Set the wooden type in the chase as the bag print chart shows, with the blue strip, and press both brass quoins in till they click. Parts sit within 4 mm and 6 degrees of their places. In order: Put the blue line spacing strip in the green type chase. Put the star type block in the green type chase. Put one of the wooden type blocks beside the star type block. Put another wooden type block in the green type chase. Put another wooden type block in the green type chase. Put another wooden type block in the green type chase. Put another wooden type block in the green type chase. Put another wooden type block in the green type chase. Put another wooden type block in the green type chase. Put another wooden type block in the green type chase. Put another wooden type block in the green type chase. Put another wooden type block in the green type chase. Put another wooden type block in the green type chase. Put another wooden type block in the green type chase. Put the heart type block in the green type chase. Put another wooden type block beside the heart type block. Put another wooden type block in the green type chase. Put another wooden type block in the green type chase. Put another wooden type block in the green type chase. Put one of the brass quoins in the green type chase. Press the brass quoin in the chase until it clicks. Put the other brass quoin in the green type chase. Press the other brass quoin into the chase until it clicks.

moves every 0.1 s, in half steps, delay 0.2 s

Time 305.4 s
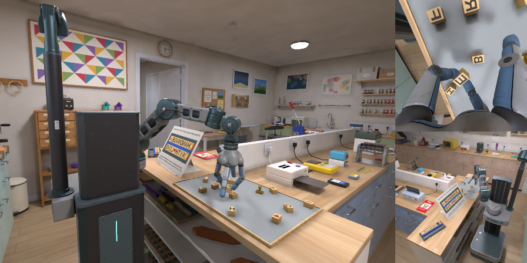C507 R536580454501600500594499467021t500480657i614500646m500520658r381500643e469502478

R415476594500454502500
R414478592500456502500
R413480595500458502500
R415482596498462502500
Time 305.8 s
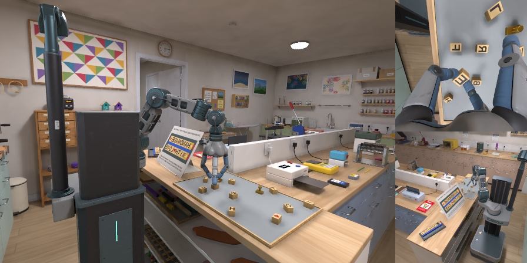C507 R521575471501600500600499496021t500480657i614500646m500520658r381500643e453490491

R418484600498466502500
R420486601500474502500
R422488601500484502500
R431490595
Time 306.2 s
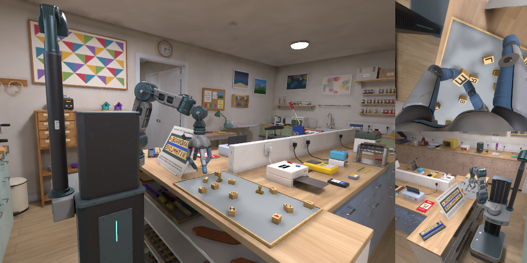C507 R503571491502600500597499524021t500480657i614500646m500520658r381500643e435483504

R445494582501502504500
R460496563
R476498542500504502500
R486498523
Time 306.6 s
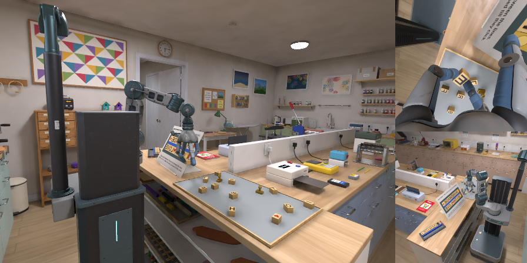C507 R488569511501600500595499530021t500480657i614500646m500520658r381500643e420481513

hold
R498500500
hold
R500500500
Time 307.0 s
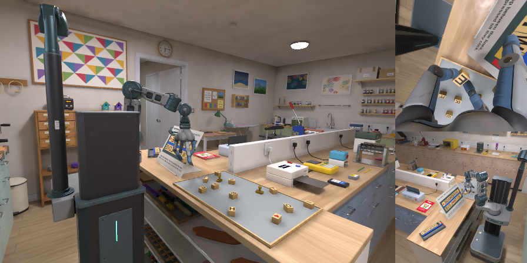C507 R485569517500600499596500528021t500480657i614500646m500520658r381500643e416481515

hold
B505500500
B514500500
B524500500
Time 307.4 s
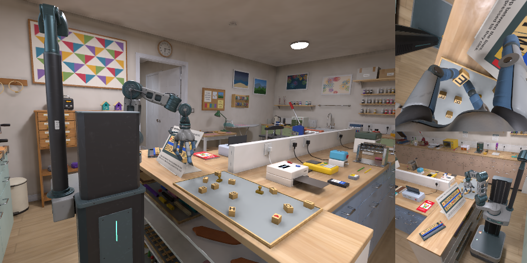C507 R485569517500600500596500528021t500480657i614500646m500520658r381500643e416481515

B533500500
B541500500
B549500500
B555500500
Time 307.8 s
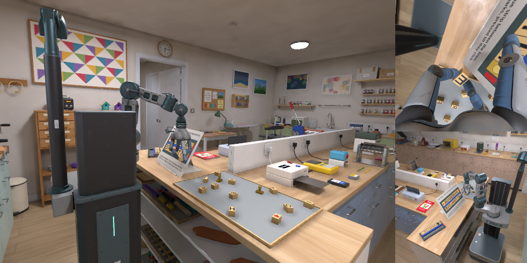C507 R478569526500600500596500528021t500480657i614500646m500520658r381500643e411481523

B560500500
B564500500
B566500500
B567500500
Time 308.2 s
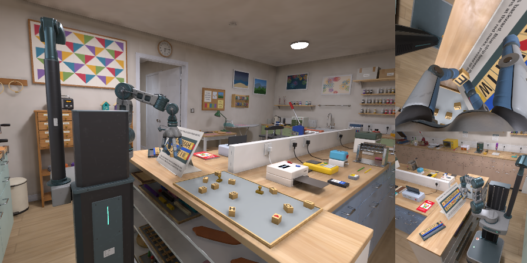C507 R462569546500600500596500528021t500480657i614500646m500520658r381500643e396481542

B567500500
B565500500
B561500500
B555500500
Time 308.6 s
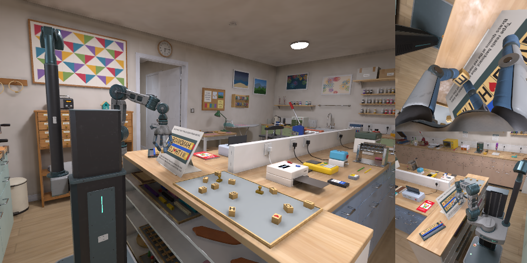C507 R444569570500600500596500528021t500480657i614500646m500520658r381500643e378481566

B549500500
B542500500
B534500500
B524500500
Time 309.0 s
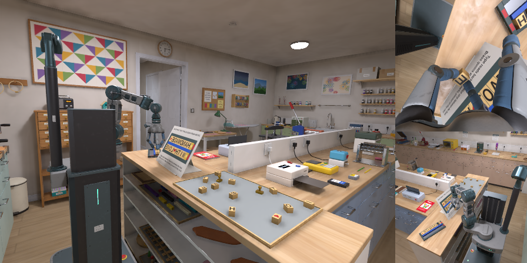C507 R430569589500600500596500528021t500480657i614500646m500520658r381500643e363481585

B515500500
hold
hold
hold
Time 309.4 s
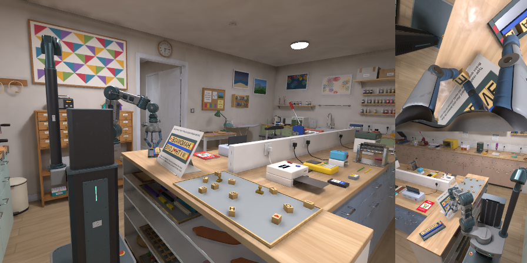C507 R424569596500600500596500528021t500480657i614500646m500520658r381500643e356481594

hold
R498500502
R498502511500506500500
R493504524500512500500
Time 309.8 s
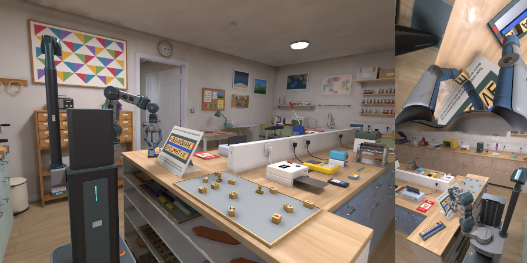C507 R424569596500600500596500528021t500480657i614500646m500520658r381500643e356481595

R485506548500524500500
R479508569500536500500
R475512591500546500500
R470516606500554500500
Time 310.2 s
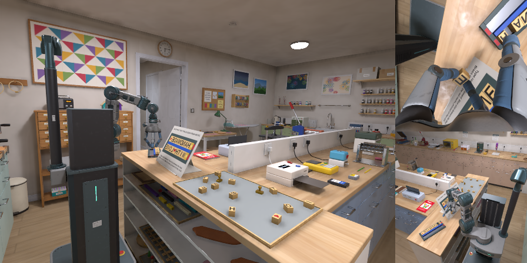C507 R422570603500600500599500515021t500480657i614500646m500520658r381500643e355481596

R467516613502558500500
R468516614502560500500
R468516614502560500500
R468516614500558500500
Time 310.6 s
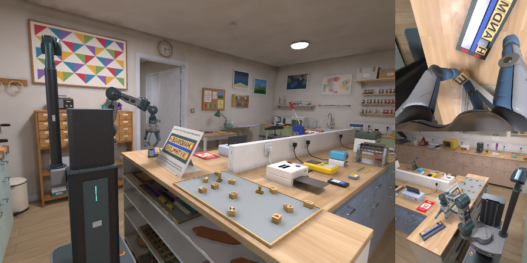C507 R416573625500600499597500476021t500480657i614500646m500520658r381500643e352481604

R468516614500558498500
R467518613502558498500
R467520613502560500500
R469522610502560500500
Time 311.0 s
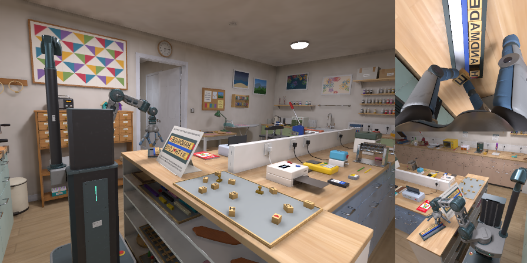C507 R409577650500600499578499437021t500480657i614500646m500520658r381500643e352483614

R472526605502556500500
R472528595502550498500
R479524578502542498500
R483518560502534500500
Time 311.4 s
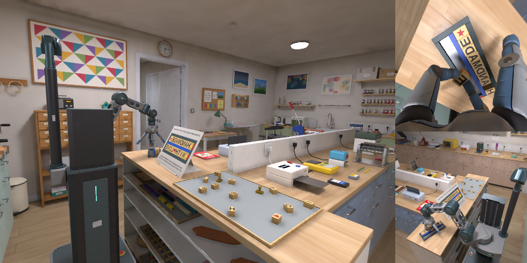C507 R403582672500600499545499411021t500480657i614500646m500520658r381500643e354489627

R490512541502522500500
R493508526502512500500
R496504511502506500500
hold
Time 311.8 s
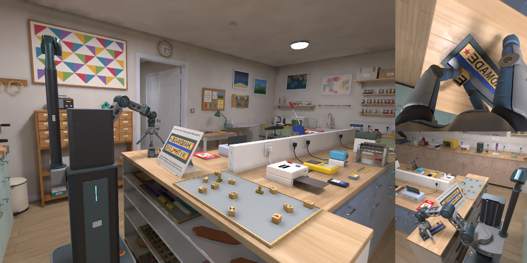C507 R400586684500600499525499403021t500480657i614500646m500520658r381500643e354493635

hold
hold
hold
hold
hold
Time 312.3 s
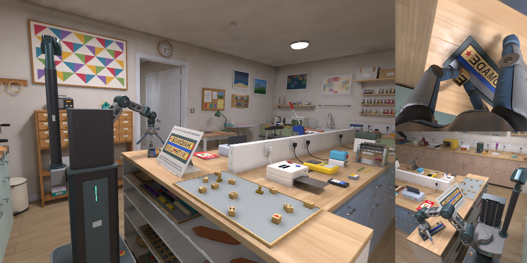C507 R399586685500600500523500403021t500480657i614500646m500520658r381500643e354494636

R500510500
R500520500
R500522500
R502518502
R506514501
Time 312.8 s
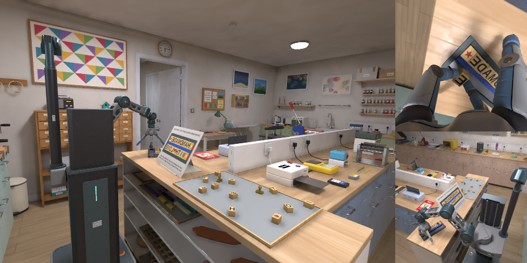C507 R399589685500600500523500403021t500480657i614500646m500520658r381500643e355494636

R509510502
R507508503
R504508501
R500512500
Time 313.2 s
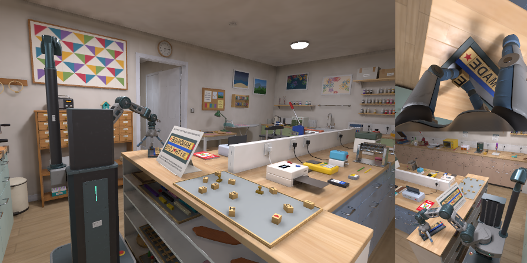C507 R401591685500600500523500403020t500480657i614500646m500520658r381500643e356496637

R498514500
R498510500
R498506500
R500504500
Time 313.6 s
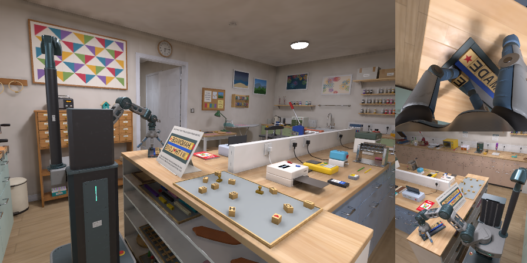C507 R401594685500600500523500403020t500480657i614500646m500520658r381500643e357497638

hold
hold
hold
R500500500
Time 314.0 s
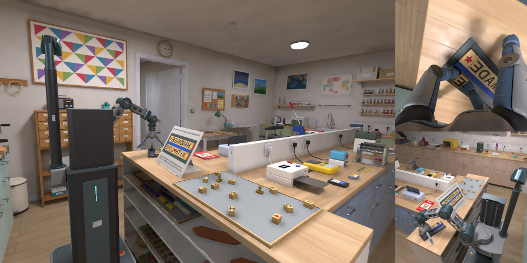C507 R401595685500600500523500403020t500480657i614500646m500520658r381500643e357497638

R502502502
R504504501
hold
hold
R500500500
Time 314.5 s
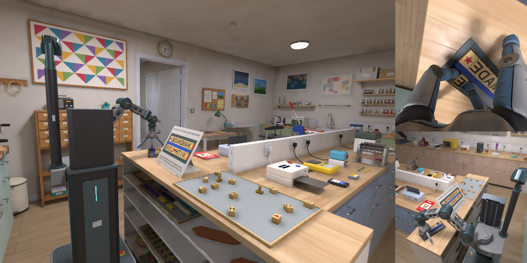C507 R401595685500600500523500403020t500480657i614500646m500520658r381500643e357497638

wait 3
Rt500501499m500498499
Rt500499500m500501500
Rt500498500m500502500
Rt500496500m500504500
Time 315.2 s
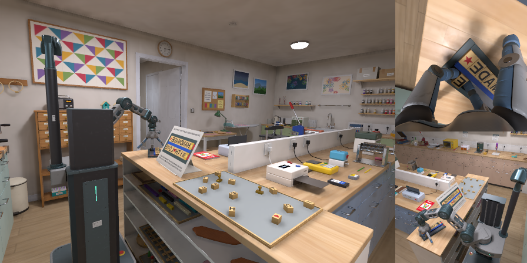C507 R401595686500600500523500403021t500480657i614500646m500520658r381500643e357497638

hold
Ri503500498r498500499
Ri506500495r497500497
Ri507500494r496500496
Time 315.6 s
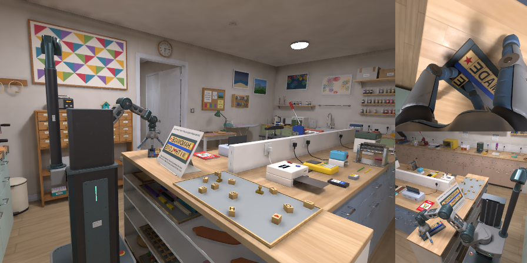C507 R401595686500600500523500403028t500477657i614500646m500523658r381500643e358497638

Ri506500495r496500496
Ri504500496
Ri503500497
Rr499500499
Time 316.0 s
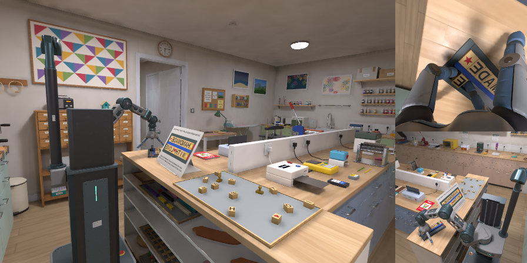C507 R401595686500600500523500403029t500476657i621500641m500524658r378500640e358497638

hold
R500498500
R500486500
R500470500
R501448496
